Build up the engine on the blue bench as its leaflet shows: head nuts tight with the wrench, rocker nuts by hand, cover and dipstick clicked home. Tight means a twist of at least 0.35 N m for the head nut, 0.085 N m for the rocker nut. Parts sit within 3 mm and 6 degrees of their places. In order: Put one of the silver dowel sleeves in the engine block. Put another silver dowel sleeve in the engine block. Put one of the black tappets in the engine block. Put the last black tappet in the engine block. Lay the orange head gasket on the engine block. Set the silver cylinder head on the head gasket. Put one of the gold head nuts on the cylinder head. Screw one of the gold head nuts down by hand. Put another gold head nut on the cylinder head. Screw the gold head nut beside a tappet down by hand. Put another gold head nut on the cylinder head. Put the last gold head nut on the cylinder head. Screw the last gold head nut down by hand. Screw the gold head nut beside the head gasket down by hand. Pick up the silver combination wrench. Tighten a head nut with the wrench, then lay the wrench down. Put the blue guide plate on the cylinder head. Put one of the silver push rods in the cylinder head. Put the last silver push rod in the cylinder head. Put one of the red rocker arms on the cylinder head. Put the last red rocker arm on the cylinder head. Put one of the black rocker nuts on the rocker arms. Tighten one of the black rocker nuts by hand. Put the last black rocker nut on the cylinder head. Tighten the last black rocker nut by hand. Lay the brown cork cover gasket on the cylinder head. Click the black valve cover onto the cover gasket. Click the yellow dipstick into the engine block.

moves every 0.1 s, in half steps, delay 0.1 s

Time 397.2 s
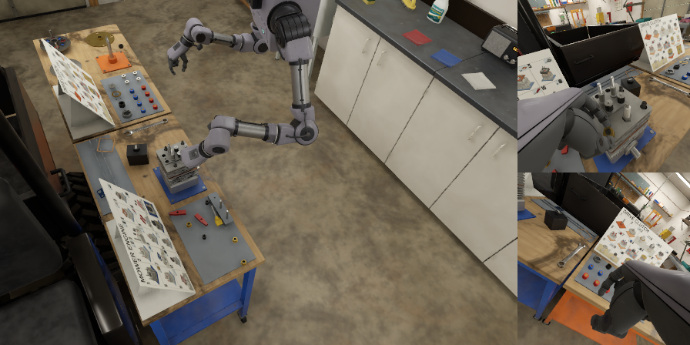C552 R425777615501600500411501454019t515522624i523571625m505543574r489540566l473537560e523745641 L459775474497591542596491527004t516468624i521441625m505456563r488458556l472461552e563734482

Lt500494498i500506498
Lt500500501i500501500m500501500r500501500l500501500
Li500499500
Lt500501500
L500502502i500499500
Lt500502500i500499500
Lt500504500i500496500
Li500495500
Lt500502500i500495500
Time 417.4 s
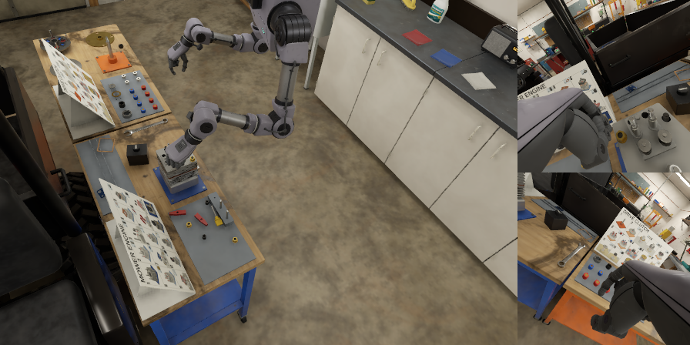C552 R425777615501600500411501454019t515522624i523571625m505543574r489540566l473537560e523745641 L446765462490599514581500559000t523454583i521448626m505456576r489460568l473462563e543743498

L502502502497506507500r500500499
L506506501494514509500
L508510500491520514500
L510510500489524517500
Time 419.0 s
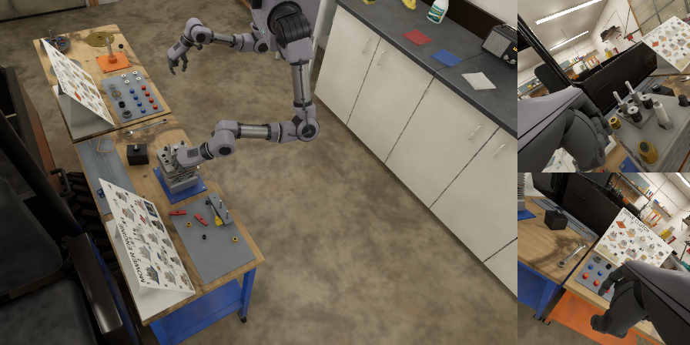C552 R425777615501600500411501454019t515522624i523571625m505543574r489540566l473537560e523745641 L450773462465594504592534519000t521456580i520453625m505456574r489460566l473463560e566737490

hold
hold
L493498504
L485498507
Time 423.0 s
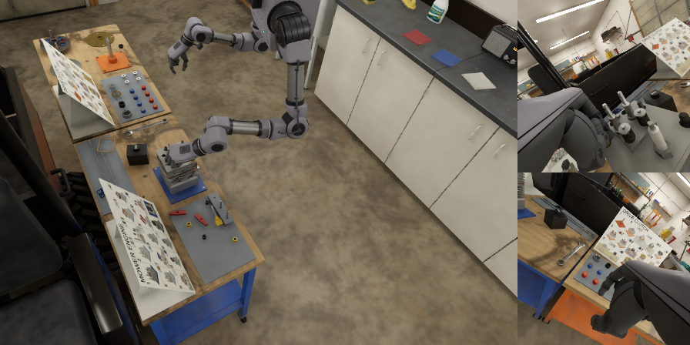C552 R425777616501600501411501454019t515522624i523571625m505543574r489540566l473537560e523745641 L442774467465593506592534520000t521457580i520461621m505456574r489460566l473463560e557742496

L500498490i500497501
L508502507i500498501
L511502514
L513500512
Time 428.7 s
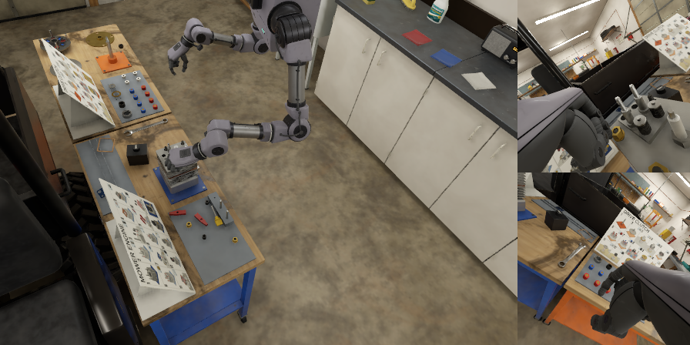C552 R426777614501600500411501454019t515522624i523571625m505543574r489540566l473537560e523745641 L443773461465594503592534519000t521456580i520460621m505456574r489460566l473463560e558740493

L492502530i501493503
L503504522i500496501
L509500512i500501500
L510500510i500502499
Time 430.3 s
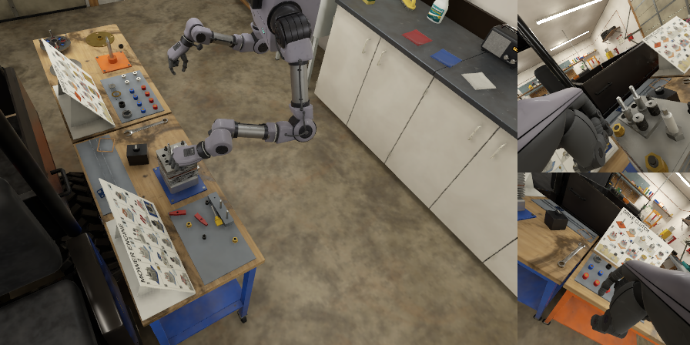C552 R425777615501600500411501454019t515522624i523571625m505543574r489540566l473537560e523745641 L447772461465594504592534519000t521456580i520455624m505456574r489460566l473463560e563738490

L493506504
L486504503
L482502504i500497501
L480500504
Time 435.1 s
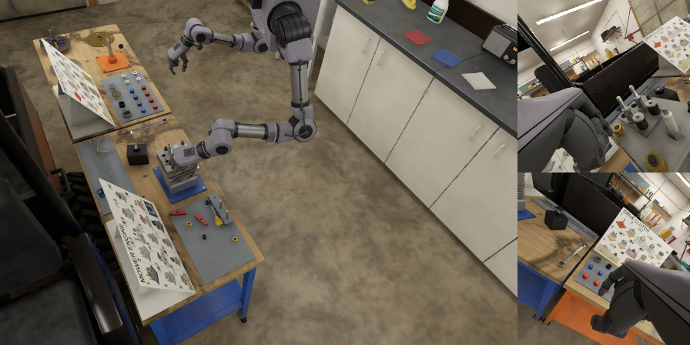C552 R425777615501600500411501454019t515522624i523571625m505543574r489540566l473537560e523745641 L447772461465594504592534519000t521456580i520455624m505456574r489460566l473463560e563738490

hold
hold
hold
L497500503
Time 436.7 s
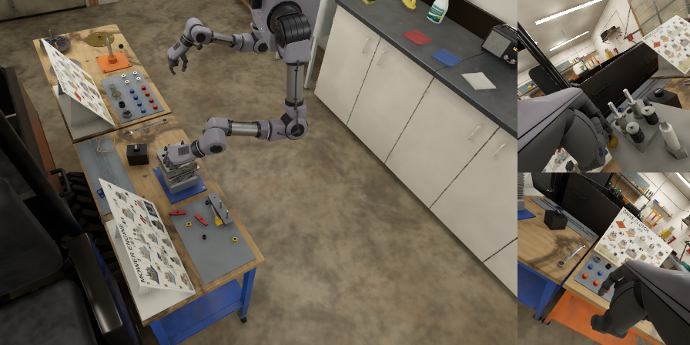C552 R425777615501600500411501454019t515522624i523571625m505543574r489540566l473537560e523745641 L441773465465594504592534519000t521456580i521451625m505456574r489460566l473463560e556742496

L505500513i500501500
L509500512i500503499
L510498510
L509494506
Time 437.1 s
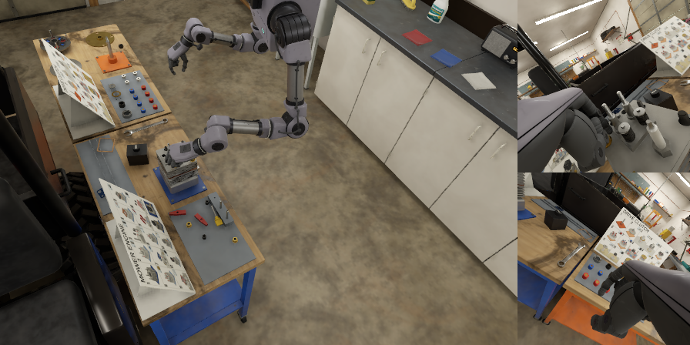C552 R425777615501600500411501454019t515522624i523571625m505543574r489540566l473537560e523745641 L443773467465594504592534519000t521456580i521451625m505456574r489460566l473463560e557742499

L507490503
L503486497i500501500
L502486491
L506488480i500499500
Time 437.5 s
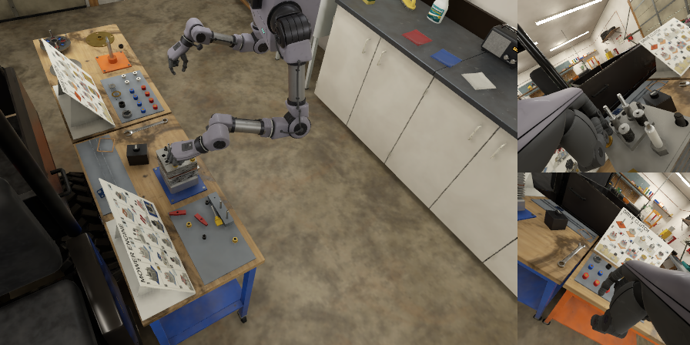C552 R425777615501600500411501454019t515522624i523571625m505543574r489540566l473537560e523745641 L444771468465594504592534519000t521456580i520454624m505456574r489460566l473463560e559742498

L510492471i500499500
L514502470
L513510477
L508518488
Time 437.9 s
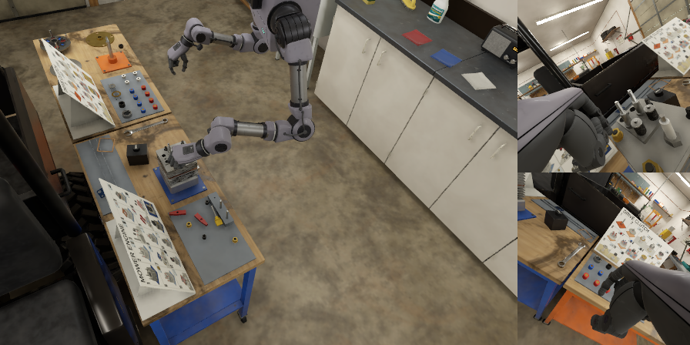C552 R425777614501600500411501454019t515522624i523571625m505543574r489540566l473537560e523745641 L446770462465594504592534519000t521456580i520453624m505456574r489460566l473463560e562739492

L502518498
L495512503
L491506504i500497502
L487504505
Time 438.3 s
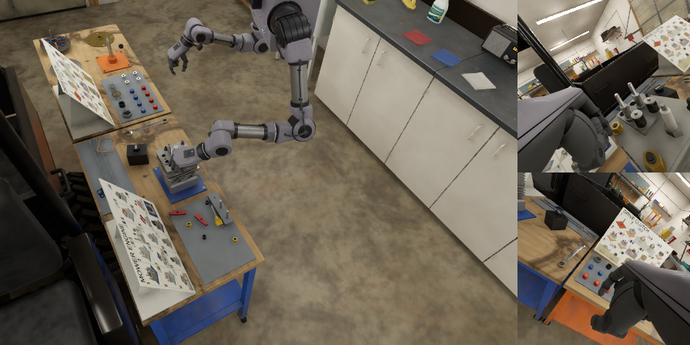C552 R425777614501600500411501454019t515522624i523571625m505543574r489540566l473537560e523745641 L446773461465594504592534519000t521456580i520455624m505456574r489460566l473463560e562739491

L484500503i500498501
L483500506
L482500510i500497501
L483500514i500495502
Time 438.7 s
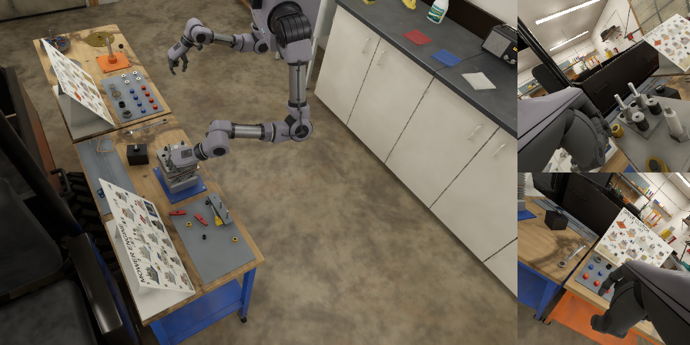C552 R426777614501600500411501454019t515522624i523571625m505543574r489540566l473537560e523745641 L444774461465594503592534519000t521456580i520457623m505456574r489460566l473463560e559740492

L484498520
L489500525i500496501
L498502521
L503500516i500501500
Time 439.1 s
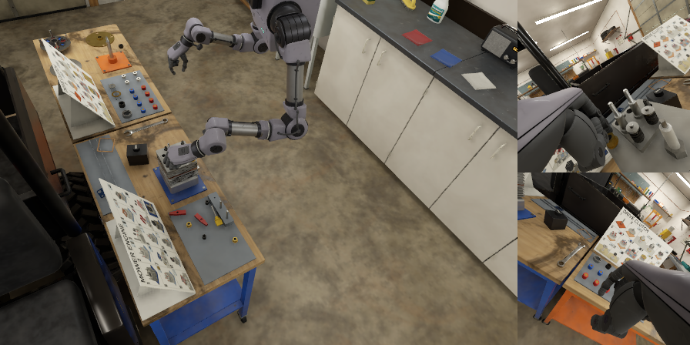C552 R425777615501600500411501454019t515522624i523571625m505543574r489540566l473537560e523745641 L441773465465594504592534519000t521456580i521452625m505456574r489460566l473463560e556742496

L507500513i500499501
L511500514
L512500510i500501500
L509496506i500502499
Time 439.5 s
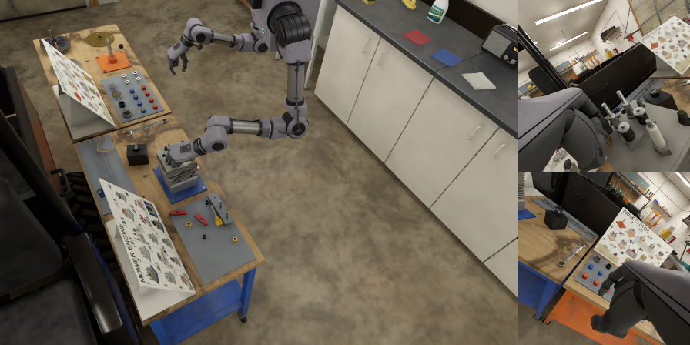C552 R425777615501600500411501454019t515522624i523571625m505543574r489540566l473537560e523745641 L443773467465594504592534519000t521456580i521451625m505456574r489460566l473463560e557742499

L505490503
L502484498i500502499
L502484491i500502500
L508488480i500500501
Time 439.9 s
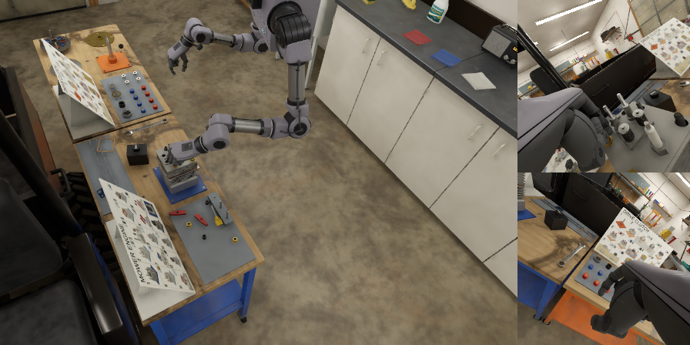C552 R425777615501600500411501454019t515522624i523571625m505543574r489540566l473537560e523745641 L444771468465594504592534519000t521456580i520453624m505456574r489460566l473463560e559742499

L512494471
L514502470
L511510477
L508516488i500501500
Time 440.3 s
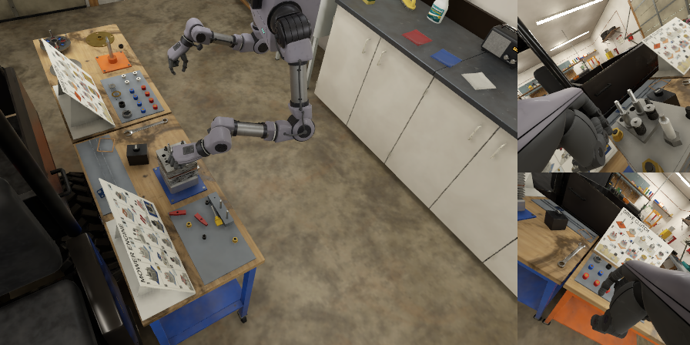C552 R425777614501600500411501454019t515522624i523571625m505543574r489540566l473537560e523745641 L446771462465594504592534519000t521456580i520453624m505456574r489460566l473463560e562739492

L501518496i500502500
L497512503i500501500
L491506504
L488502503
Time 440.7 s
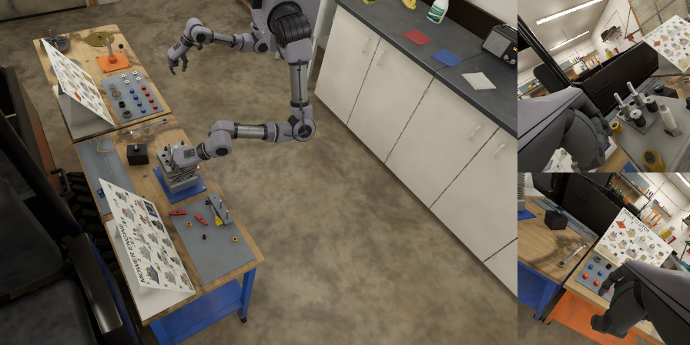C552 R425777614501600500411501454019t515522624i523571625m505543574r489540566l473537560e523745641 L446773461465594504592534519000t521456580i520455624m505456574r489460566l473463560e562739491

L484500501i500497501
L480500504i500495502
L479500509i500495502
L483500514
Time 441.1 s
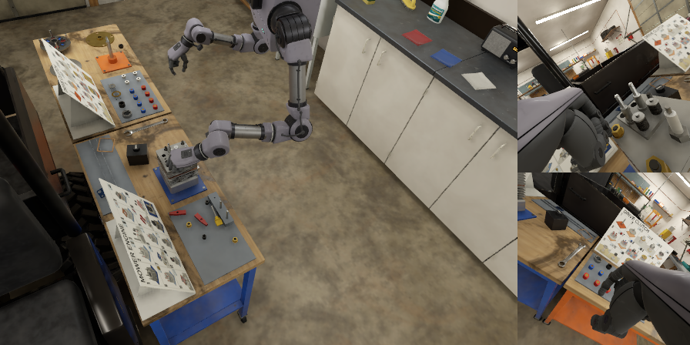C552 R426777614501600500411501454019t515522624i523571625m505543574r489540566l473537560e523745641 L444774461465594504592534519000t521456580i520456623m505456574r489460566l473463560e559740492

L486500519i500494502
L492500522
L500500518
L503500514i500499500
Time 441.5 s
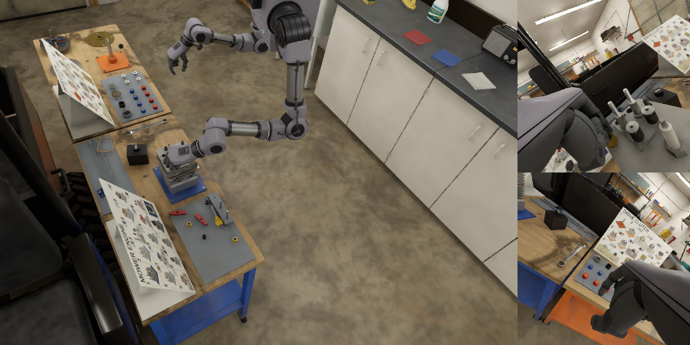C552 R425777615501600500411501454019t515522624i523571625m505543574r489540566l473537560e523745641 L441774465465594504592534519000t521456580i521451625m505456574r489460566l473463560e556742496

L505500513
L509500512
L513500512i500501500
L511496506
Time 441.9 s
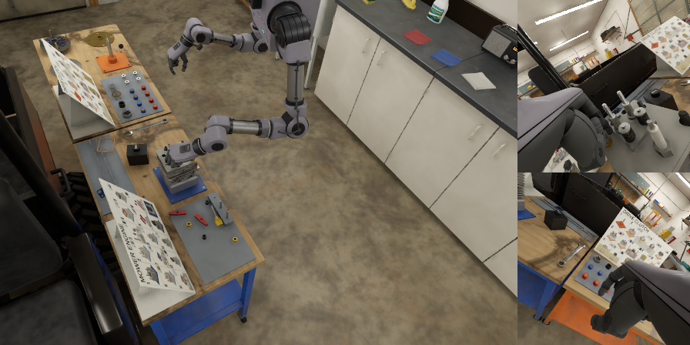C552 R425777615501600500411501454019t515522624i523571625m505543574r489540566l473537560e523745641 L443774467465594504592534519000t521456580i520452625m505456574r489460566l473463560e557742499

L507490503i500499500
L503484497
L502482491
L506486480i500502500
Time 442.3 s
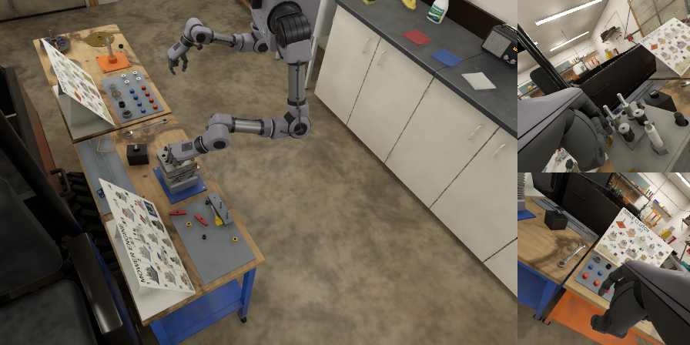C552 R425777615501600500411501454019t515522624i523571625m505543574r489540566l473537560e523745641 L444771467465594504592534519000t521456580i520452625m505456574r489460566l473463560e559742498

L508494472i500503499
L512504471
L513510477i500500501
L510508488i500500501
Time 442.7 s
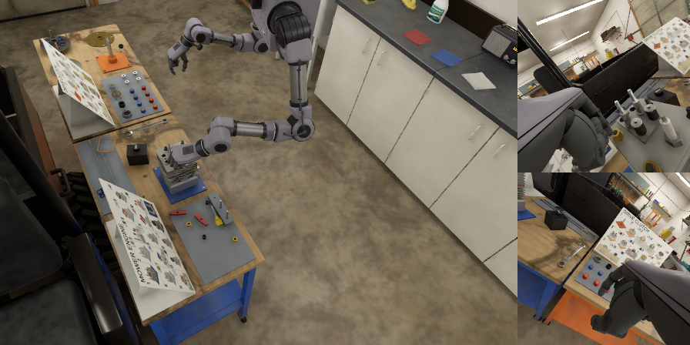C552 R425777615501600500411501454019t515522624i523571625m505543574r489540566l473537560e523745641 L446771462465594504592534519000t521456580i520454624m505456574r489460566l473463560e561739492

L505504497i500499501
hold
hold
L498508500
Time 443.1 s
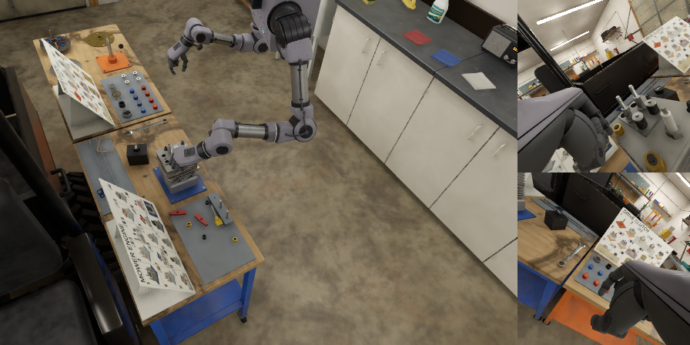C552 R425777615501600500411501454019t515522624i523571625m505543574r489540566l473537560e523745641 L447771461465594504592534519000t521456580i520454624m505456574r489460566l473463560e563738490

L498514500
L495512503
L493506504
L486502503
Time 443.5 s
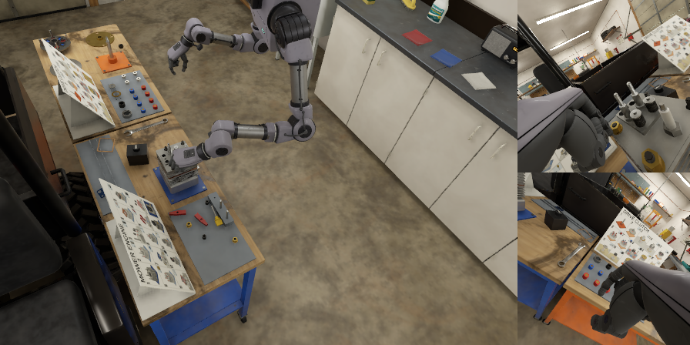C552 R426777614501600500411501454019t515522624i523571625m505543574r489540566l473537560e523745641 L446773461465594504592534519000t521456580i520455624m505456574r489460566l473463560e562739491

L484502501
L480500504i500497501
L481500508
L483500514
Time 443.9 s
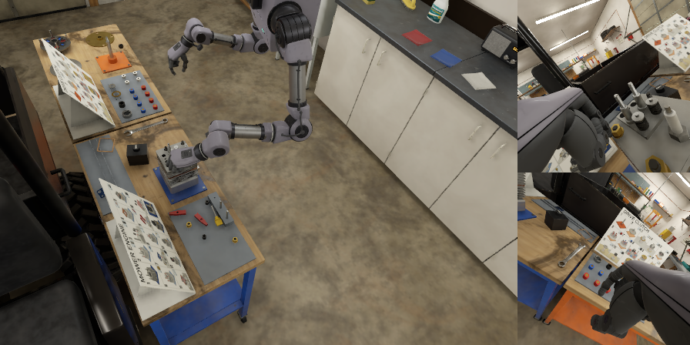C552 R426777614501600500411501454019t515522624i523571625m505543574r489540566l473537560e523745641 L444774461465594503592534519000t521456580i520457623m505456574r489460566l473463560e559740492

L486498519
L489500525i500496502
L497502525i500496501
L504502520
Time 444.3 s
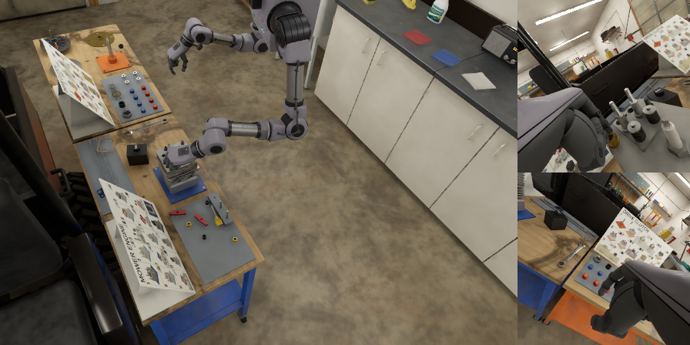C552 R425777615501600500411501454019t515522624i523571625m505543574r489540566l473537560e523745641 L441774464465593504592534519000t521456580i521451625m505456574r489460566l473463560e556742496

L507500513
L510500510i500502500
L512498510i500502500
L510496508i500499500
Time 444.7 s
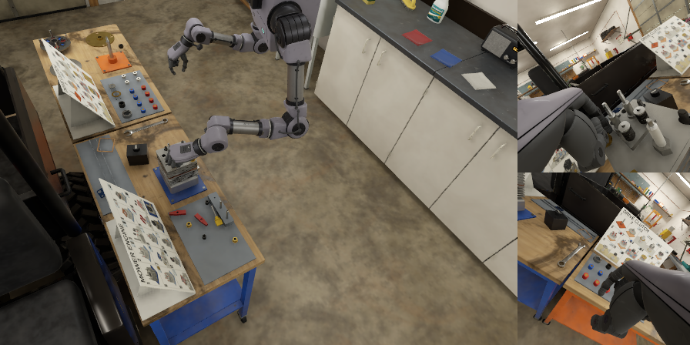C552 R425777615501600500411501454019t515522624i523571625m505543574r489540566l473537560e523745641 L443774467465594504592534519000t521456580i521449626m505456574r489460566l473463560e557742499

L505492505i500502499
L503484497i500504499
L502480489i500501500
L506486478
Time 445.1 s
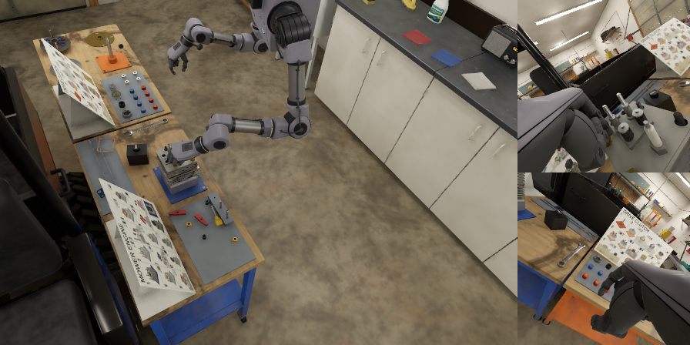C552 R425777615501600500411501454019t515522624i523571625m505543574r489540566l473537560e523745641 L444771468465593504592534519000t521456580i520454624m505456574r489460566l473463560e559742499

L510492471
L514504470
L513512477
L510518488
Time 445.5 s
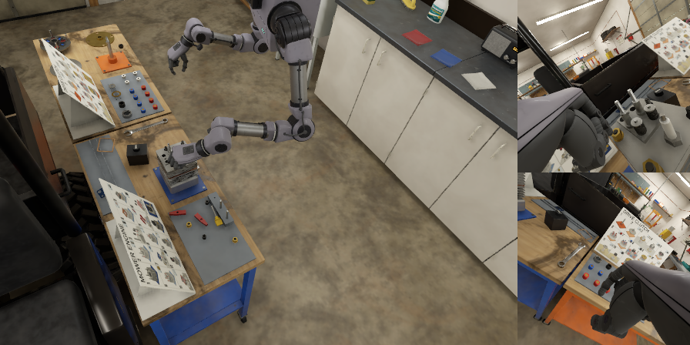C552 R425777614501600500411501454019t515522624i523571625m505543574r489540566l473537560e523745641 L446771462465594504592534519000t521456580i520454624m505456574r489460566l473463560e562739492

L503518497
L497512503
L489506504
L486500503i500498501
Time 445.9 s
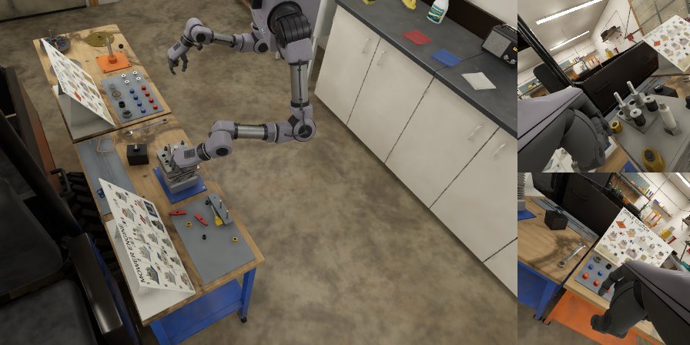C552 R425777614501600500411501454019t515522624i523571625m505543574r489540566l473537560e523745641 L447774461465594504592534519000t521456580i520455624m505456574r489460566l473463560e562739491

L482500504i500497501
L480500504
L479500509i501492503
L483500514i501489504
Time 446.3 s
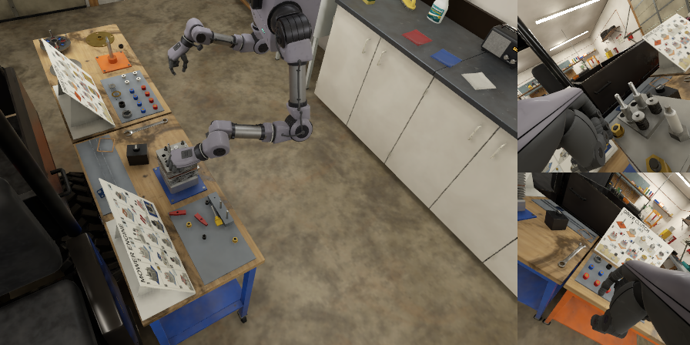C552 R426777614501600500411501454019t515522624i523571625m505543574r489540566l473537560e523745641 L444774461465594503592534519000t521456580i520461621m505456574r489460566l473463560e559740492

L484500522i501488505
L487500527i501488505
L494502528i501491503
L501502516i500501500
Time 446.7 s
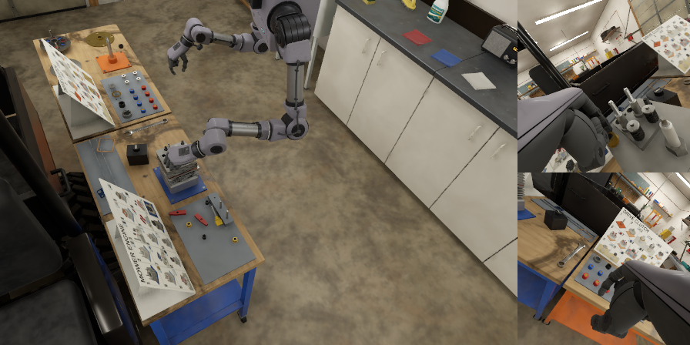C552 R425777615501600500411501454019t515522624i523571625m505543574r489540566l473537560e523745641 L441774465465593504592534519000t521456580i521448626m505456574r489460566l473463560e556741496

L506500511i500505498
L509500512i499507498
L511498512i500502500
L509494506
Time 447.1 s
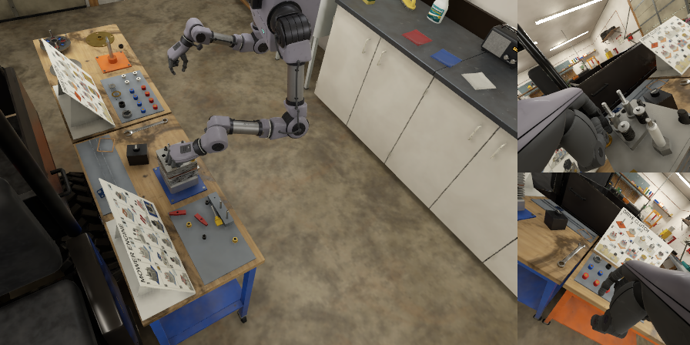C552 R425777615501600500411501454019t515522624i523571625m505543574r489540566l473537560e523745641 L443774467465594504592534519000t521456580i521450625m505456574r489460566l473463560e557742499

L505490503i500503499
L502484498
L502482491
L508486478
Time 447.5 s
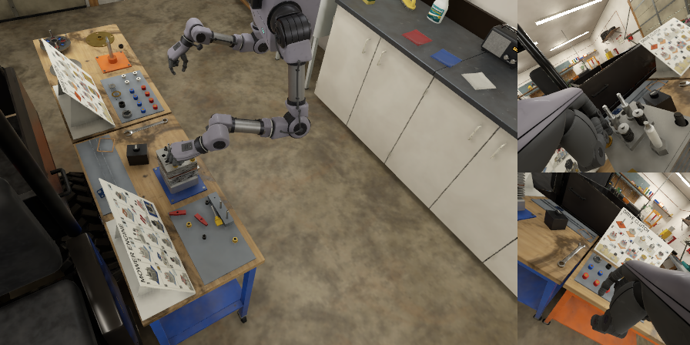C552 R425777615501600500411501454019t515522624i523571625m505543574r489540566l473537560e523745641 L444771468465593504592534519000t521456580i520453624m505456574r489460566l473463560e559742499

L512492471
L514502470i500499500
L513512477
L508520488i500499500
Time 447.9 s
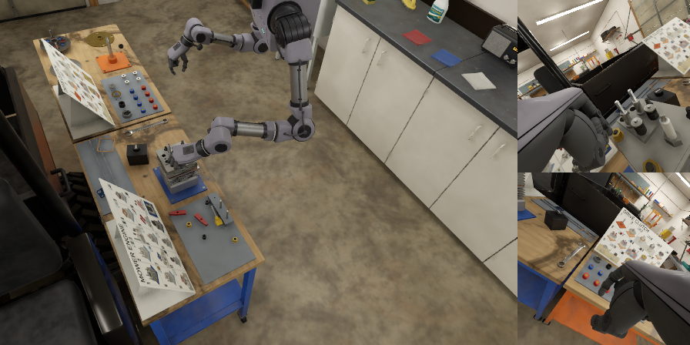C552 R425777614501600500411501454019t515522624i523571625m505543574r489540566l473537560e523745641 L446771462465594504592534519000t521456580i520454624m505456574r489460566l473463560e562739492

L502520498
L497514503
L491506504
L486500503i500498501
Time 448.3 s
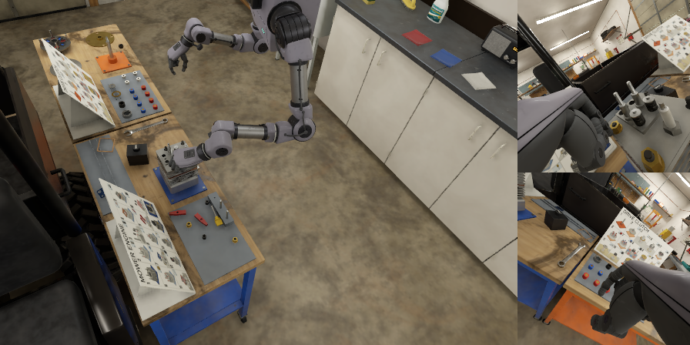C552 R425777615501600500411501454019t515522624i523571625m505543574r489540566l473537560e523745641 L447774461465594504592534519000t521456580i520455624m505456574r489460566l473463560e562739491

L484498501
L482500504i500497501
L482500510i500496502
L483500516i501494502
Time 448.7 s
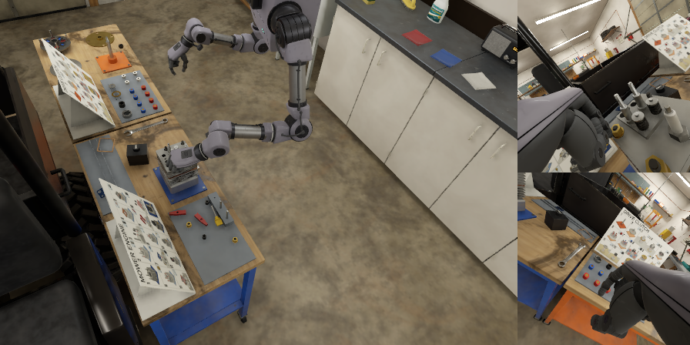C552 R426777614501600500411501454019t515522624i523571625m505543574r489540566l473537560e523745641 L444774461465594503592534519000t521456580i520458622m505456574r489460566l473463560e559740492

L486500519
L489500525i500494502
L497502525i500494502
L506502519
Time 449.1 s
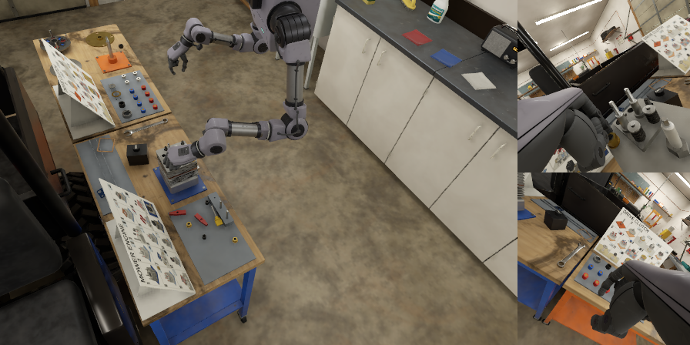C552 R425777615501600500411501454019t515522624i523571625m505543574r489540566l473537560e523745641 L441774464465593504592534519000t521456580i521452625m505456574r489460566l473463560e556742496

L509502514i500498501
L509500512i500502499
L510498510i500504499
L508494507i500505498
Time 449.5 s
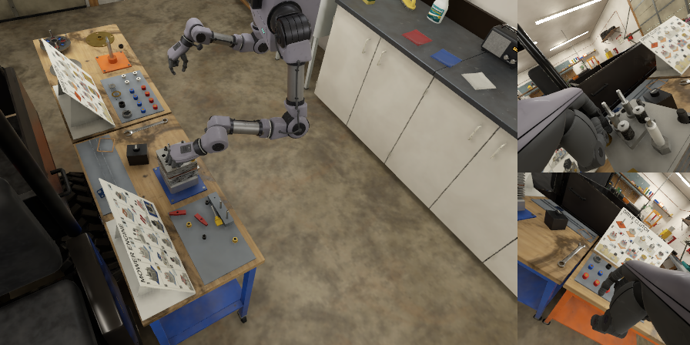C552 R425777615501600500411501454019t515522624i523571625m505543574r489540566l473537560e523745641 L443774467465594504592534519000t521456580i521450625m505456574r489460566l473463560e557742499

L505490503i500504499
L502484498i500501500
L502480489i500501500
L506484480
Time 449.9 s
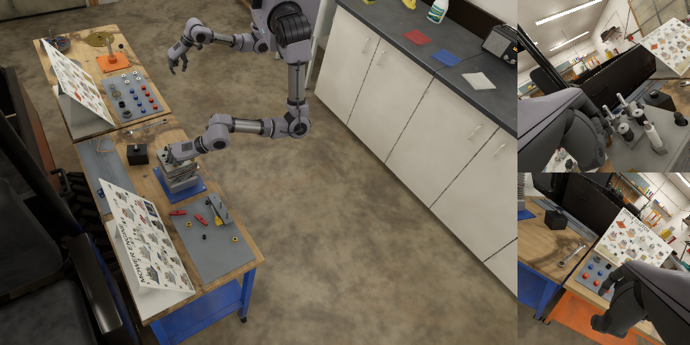C552 R425777615501600500411501454019t515522624i523571625m505543574r489540566l473537560e523745641 L444771468465594504592534519000t521456580i520452625m505456574r489460566l473463560e559742499

L510492471i500501500
L515506472
L513512477
L510510488
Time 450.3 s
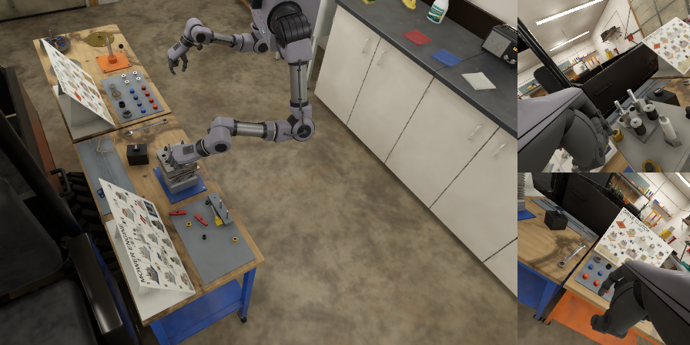C552 R425777614501600500411501454019t515522624i523571625m505543574r489540566l473537560e523745641 L446771462465594504592534519000t521456580i520454624m505456574r489460566l473463560e562739492

hold
hold
hold
L498510500
L498516502
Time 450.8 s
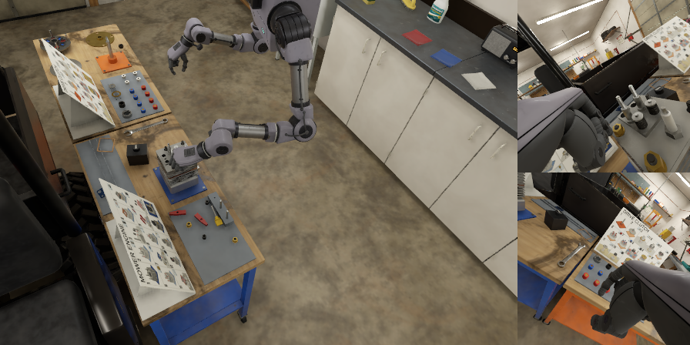C552 R425777615501600500411501454019t515522624i523571625m505543574r489540566l473537560e523745641 L447772461465594504592534519000t521456580i520454624m505456574r489460566l473463560e563738490

L495512503
L491506504
L486502501
L482502502i500497501
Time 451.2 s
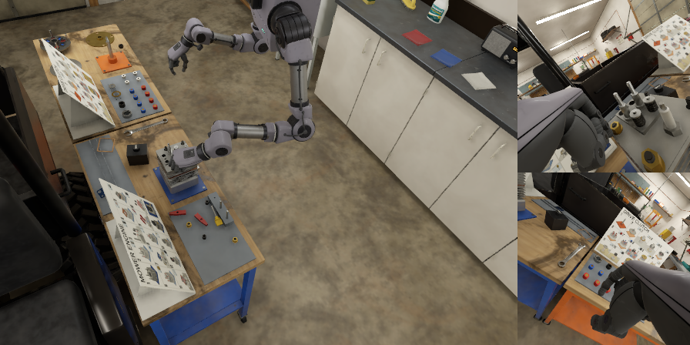C552 R426777614501600500411501454019t515522624i523571625m505543574r489540566l473537560e523745641 L446774461465594504592534519000t521456580i520457623m505456574r489460566l473463560e562739492

L479502507
L480500510i500496502
L484500514i501493503
L486500519i500495502
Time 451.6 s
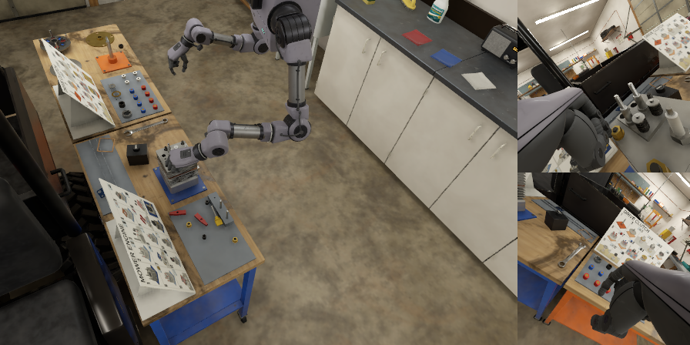C552 R426777614501600500411501454019t515522624i523571625m505543574r489540566l473537560e523745641 L443774461465594503592534519000t521456580i520457623m505456574r489460566l473463560e558740493

L491502524i501494502
L496502521
L503502516
L505500513
